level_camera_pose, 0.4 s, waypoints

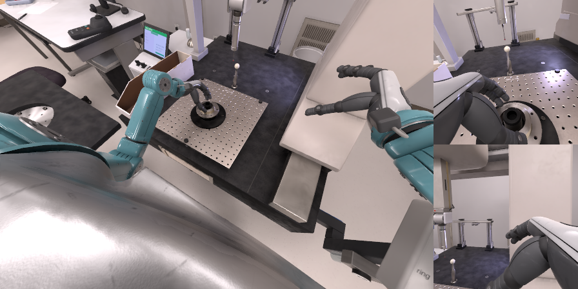R 249 220 267, -39 58 71, 63 -40 67, 96, tips 15 -12 123, 21 106 124, 4 106 125. L -45 443 465, 51 85 -10, -21 1 -98, 62, tips 16 -8 124, 21 -85 125, 4 -85 125. Camera 547, 0 86 50, 100 0 0
R562555317461558571563460567096t500500500i500500500m500500500 L489611366551585490479501402062t500500500i500500500m500500500

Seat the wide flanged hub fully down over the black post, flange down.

L482594368551585489479500402088t499514500i500485500m500484500
